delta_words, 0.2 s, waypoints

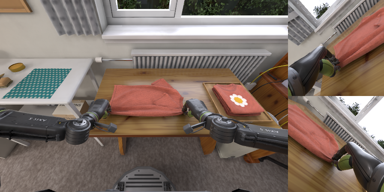R 213 484 321, -5 92 38, -15 -38 91, 0, tips 17 37 125, 22 52 126, 6 52 127, -13 47 121, -27 49 110. L -182 481 320, 3 92 39, -8 39 -92, 0, tips 16 -33 123, 21 -47 125, 5 -46 125, -12 -47 122, -28 -49 109. Base. Head 0 49. Camera 513, 0 75 66, 100 0 0

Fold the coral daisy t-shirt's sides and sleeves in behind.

R down 1 near 4 tipaway 0t505543475i496475487m499485491r500500500l500500500 L near 4 tipaway 0t505460479i497523488m500511494l500500500 B500500500
